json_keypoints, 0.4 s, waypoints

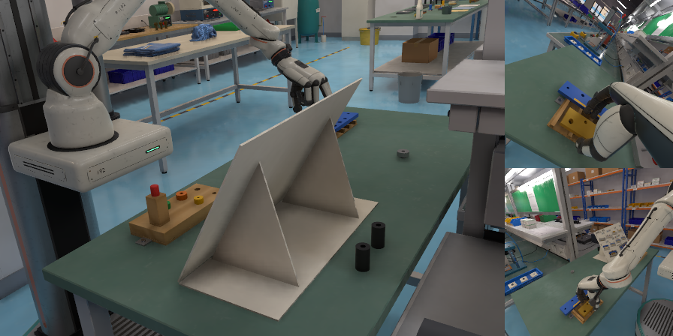R 353 631 40, 7 0 -100, 100 4 7, 58, tips 21 27 176, 34 107 178, 9 106 178, -14 57 94, -31 55 85. Base. Camera 1080 -646 465, -57 73 -37, 81 59 -7
{"arm": {"points": [344.5, 631.3, 160.1, 314.1, 629.2, 37.7, 391.8, 632.6, 43.1], "thumb": [21.2, 27.1, 176.2], "index": [33.7, 106.6, 178.3], "middle": [8.9, 106.1, 177.7], "ring": [-14.2, 57.2, 94.0], "little": [-30.6, 55.4, 84.9]}, "base": [0.0, 0.0, 0.000]}

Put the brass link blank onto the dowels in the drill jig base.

{"arm": {"points": [344.8, 630.9, 151.1, 314.1, 628.7, 28.7, 392.2, 632.3, 34.1], "thumb": [20.9, 26.8, 176.4], "index": [33.7, 106.4, 178.3], "middle": [8.8, 107.1, 178.1], "ring": [-14.4, 57.8, 93.8], "little": [-30.4, 55.4, 85.1]}, "base": [0.0, -0.1, 0.000]}
